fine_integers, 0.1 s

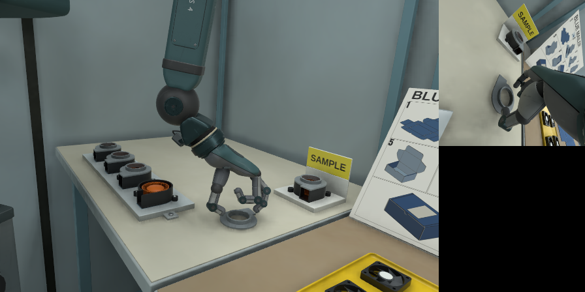R 178 -430 17, -19 -14 -97, 53 -85 2, 35, tips 15 12 111, 15 82 111, 6 43 74. Base. Camera -354 -562 286, 92 31 -24, 33 -94 5
17814,-42992,1706,29180,8394,-3429,3517,1548,1228,11055,1535,8158,11150,643,4331,7380,0,0,0

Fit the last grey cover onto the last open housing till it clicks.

17797,-42975,991,29149,8411,-3508,3524,1550,1260,11014,1540,8152,11156,645,4332,7344,0,-3,1
